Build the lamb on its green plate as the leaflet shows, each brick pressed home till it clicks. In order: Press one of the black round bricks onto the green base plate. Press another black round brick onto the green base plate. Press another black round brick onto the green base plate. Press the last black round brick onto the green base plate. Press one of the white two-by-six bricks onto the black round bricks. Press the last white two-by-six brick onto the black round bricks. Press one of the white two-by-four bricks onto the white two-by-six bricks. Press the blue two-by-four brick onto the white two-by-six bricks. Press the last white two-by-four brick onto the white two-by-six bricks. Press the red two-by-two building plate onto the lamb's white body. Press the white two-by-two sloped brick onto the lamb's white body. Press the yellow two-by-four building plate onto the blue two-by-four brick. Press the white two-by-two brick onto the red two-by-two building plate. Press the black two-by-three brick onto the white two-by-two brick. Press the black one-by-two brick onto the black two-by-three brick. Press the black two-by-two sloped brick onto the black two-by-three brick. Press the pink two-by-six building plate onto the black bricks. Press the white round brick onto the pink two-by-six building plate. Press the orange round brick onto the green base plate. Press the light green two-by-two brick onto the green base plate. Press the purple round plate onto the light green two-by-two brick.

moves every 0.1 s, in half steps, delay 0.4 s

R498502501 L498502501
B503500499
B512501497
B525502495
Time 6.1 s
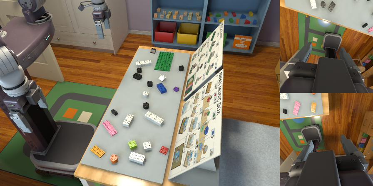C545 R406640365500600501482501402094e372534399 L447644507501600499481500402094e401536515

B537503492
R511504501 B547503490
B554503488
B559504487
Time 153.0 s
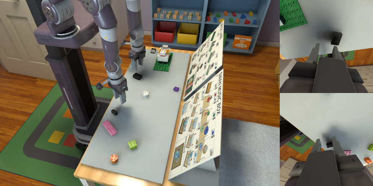C545 R462703440501600501568501427040e458577444 L485704507496600505437502422045e480579515

R499502498 Le517490479
R498502501498500501500 L501502502
Le515488481
Le514488479
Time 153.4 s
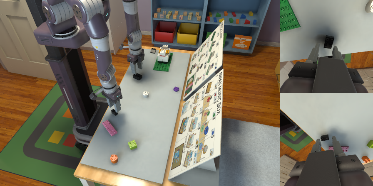C545 R457705430501600501572500431040e451580435 L484705500500600500439500421045e477580511

Le517488479
Le526486465
Le516490478
L498502501500500500500
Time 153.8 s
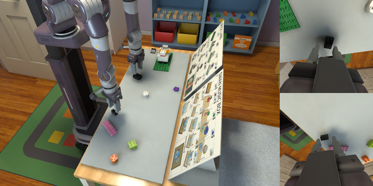C545 R457706430500600500572500431040e450580436 L485705500500600500439500421045e477580512

hold
hold
hold
L500502503
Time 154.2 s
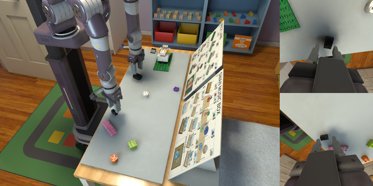C545 R457706430500600500572500431040e450580436 L485705500500600500439500421045e479580509

R499502506 L501502504
hold
hold
hold
L495508496
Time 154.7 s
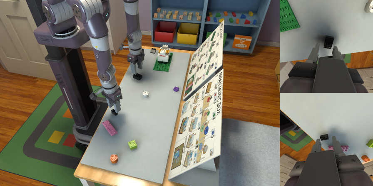C545 R457706430500600500572500431040e450580436 L485705501500600500439500421045e479580509

L494516492
L495524494
L498530497499502498500
L497532500
L498528501
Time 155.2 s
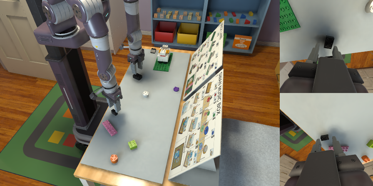C545 R457706431500600500572500431040e450580436 L484706500500600500439500421045e479580509

L500520500
L498514501
L498508501
hold
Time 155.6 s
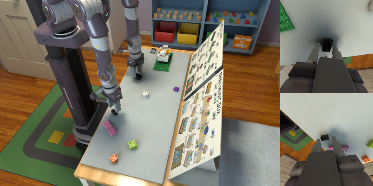C545 R457706431500600500572500431040e450580436 L484711499500600500438500421045e478586507

hold
L500502503500500500460
L500502503500500500460
L500502503500500500469
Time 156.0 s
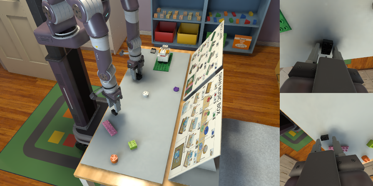C545 R457706431500600500572500431040e450580436 L484714499500600500438500421045e479589506

hold
L498500501
hold
L498498501
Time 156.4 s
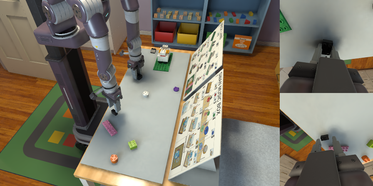C545 R457706431500600500572500431040e450580436 L484715499500600500438500421030e479589507

L501486504502500503500
L507470512505504504500
L529452528506522505500
L552438546506542508500
L569430558502558509500
L575430561498568507500
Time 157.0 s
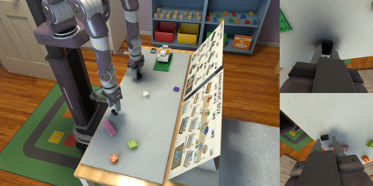C545 R457706431500600500572500431040e450580436 L484713499500600501438500421030e479588507

L577434562496572505500
L581436564495576504500
L584444567497574502500
L584454567497568502500
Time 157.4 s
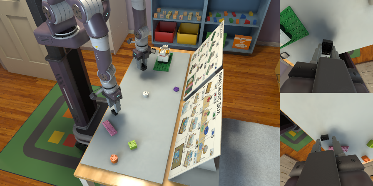C545 R457706431500600500572500431040e450580436 L496698509495600504416498446030e489573520

L578476559496556498500
L565498549495542494500
L540516530496526491500
L518522514496512491500
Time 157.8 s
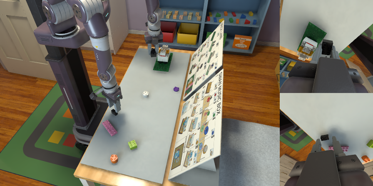C545 R457706431500600500572500431040e450580436 L511687520494600503401494491030e495565531

L505516504
hold
L498502501
hold
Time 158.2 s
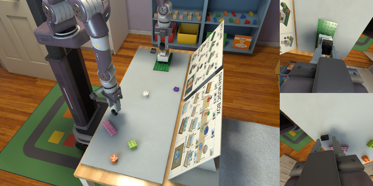C545 R457706431500600500572500431040e450580436 L525685530497600501403497522030e500564541

hold
L499514498500502500500
L498526497
L496524498
L497514500
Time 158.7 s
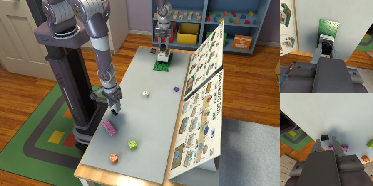C545 R457706431500600500572500431040e450580436 L525686530500600500403500524030e500566541

L498506501
hold
hold
hold
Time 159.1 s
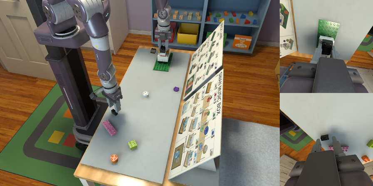C545 R457706431500600500572500431040e450580436 L525690530500600500403500525030e501569540

L498502501
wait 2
L497504500
L497506500
L498506501
L501506504
hold
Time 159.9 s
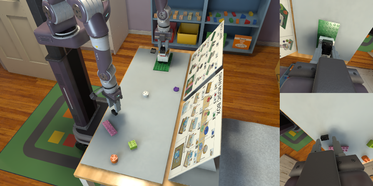C545 R457706431500600500572500431040e450580436 L525691530500600500403500525030e501570540

R500502503 L499506506
L496506505
L494506502
L496508501
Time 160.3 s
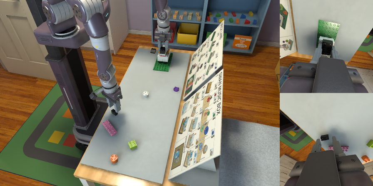C545 R457706431500600500572500431040e450580436 L525691530500600500403500525030e502570540

hold
L497518502
L497526502
L497532502
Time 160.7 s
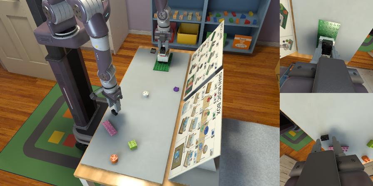C545 R457706431500600500572500431040e450580436 L525691530500600500403500525030e502570540

L497536502
hold
hold
L497522502
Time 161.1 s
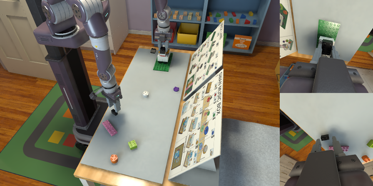C545 R456705431500600500572500431040e450580436 L525691530500600500403500525031e502571540

L497514502
L497512502
hold
hold
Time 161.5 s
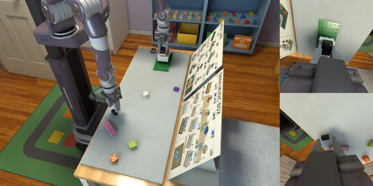C545 R456706431500600500572500431040e450581436 L525692530500600500403500525030e502571540

L497508502
L497506502
L500504503
L501504502
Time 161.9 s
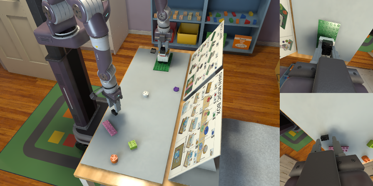C545 R457706431500600500572500431040e450580436 L525692530500600500403500525030e502571540

L501504504
L499504506
L495504506
L492504506
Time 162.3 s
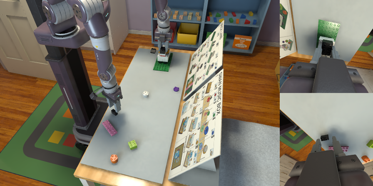C545 R457706431500600500572500431040e450580436 L525692530500600500403500525030e502570540

L491504502
L493504498
L495504496
L498504497
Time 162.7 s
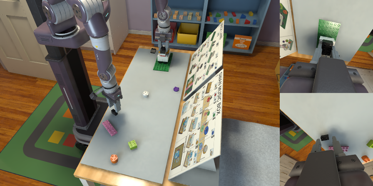C545 R457706431500600500572500431040e450580436 L525692530500600500403500525030e502570541

L500504497
L502504499
L504504502
L505504504499500498500
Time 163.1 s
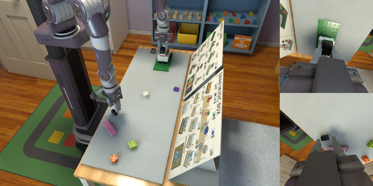C545 R457706431500600500572500431040e450580436 L525692530500600500403500525030e502570540

L501504504
L498504504
hold
hold
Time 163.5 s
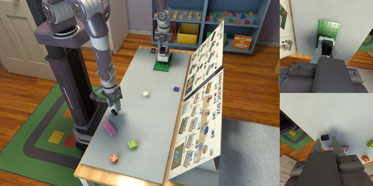C545 R457706431500600500572500431040e450580436 L525692529499600500403500525030e502571540

hold
L498512504
L498520504
L498524504
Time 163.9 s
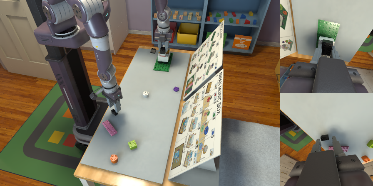C545 R457706431500600500572500431040e450580436 L525692530500600499403500525030e502571540

L497526502
hold
hold
L498516504
L498506504
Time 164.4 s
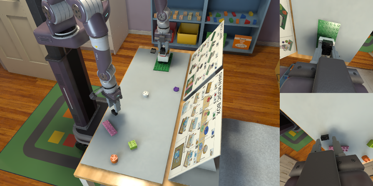C545 R456706431500600500572500431040e450580436 L525693530501600500403501525030e502572540

L498504504
hold
hold
L497504502
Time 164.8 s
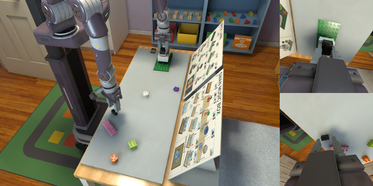C545 R457706431500600500572500431040e450581436 L525693530501600500403501525030e502572540

R497502502500500500506
R494506505
R489512506500498500500
R489522506
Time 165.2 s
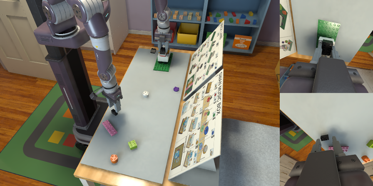C545 R457706431500600500572500431040e450580436 L525693530500600499403500525030e502571540

R492528503
R497530502
R498526501
R500520503
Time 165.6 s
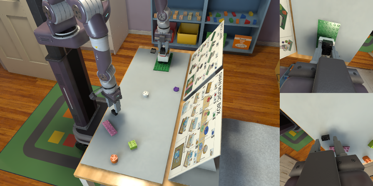C545 R456707431500600500572500431046e449581437 L525693530500600499403501525030e502571540

R498512501
R498506501
hold
hold
